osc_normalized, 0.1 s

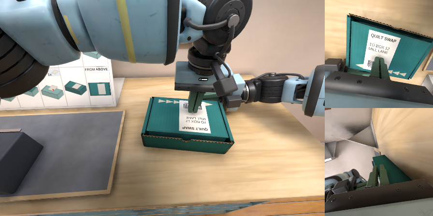R 532 -132 911, 8 98 -20, -1 -20 -98, 7. L 471 -100 932, 1 0 -100, 13 99 0, 2. Base. Head -3 46. Camera 233 -4 1180, 70 -4 -72, -5 -100 0

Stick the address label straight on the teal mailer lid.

[0.000, 0.000, 0.000, 0.000, 0.000, 0.000, 0.85, -0.021, 0.000, -0.005, 0.000, 0.000, 0.000, 0.89, 0.000, 0.000, 0.000, 0.000, 0.000]
